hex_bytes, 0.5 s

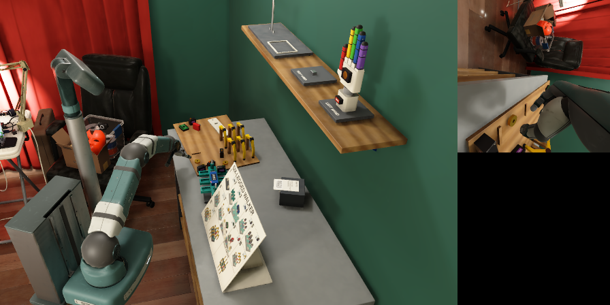R -208 1167 1616, 63 70 33, -57 14 81, 19, tips 15 23 124, 15 71 126, 6 43 74. Base. Camera 1258, 0 58 81, 100 0 0

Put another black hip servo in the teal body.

75A5AB92F89E8228A0CB98008008008008008008008008007FF8007FD
